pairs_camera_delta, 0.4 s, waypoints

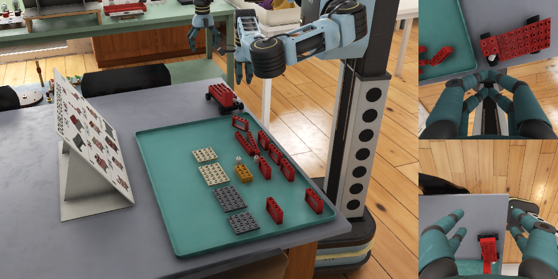R -22 -387 1760, 3 85 52, 95 -18 24, 80, tips 19 -48 131, 19 48 131, -19 48 131, -19 -48 131. L 122 -213 1531, 2 84 54, -8 -54 84, 0, tips 19 6 130, 19 -6 130, -19 -6 131, -19 6 130. Base. Camera 1510, -3 -85 -52

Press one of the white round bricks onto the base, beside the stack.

R: rotation rx=+0.1 ry=+0.0 rz=+0.0 grip=+1 index index_x=+0 index_y=+1 index_z=+0 middle middle_x=+0 middle_y=+0 middle_z=+0 ring ring_x=+0 ring_y=-1 ring_z=+0 | L: position x=-24 y=-16 z=+14 rotation rx=-1.0 ry=-24.0 rz=-15.0 grip=+80 thumb thumb_x=+0 thumb_y=+43 thumb_z=+2 index index_x=+0 index_y=-42 index_z=+1 middle middle_x=+0 middle_y=-44 middle_z=+1 ring ring_x=+0 ring_y=+44 ring_z=+1 | base forward=+0 left=+0 turn_left=+0.0
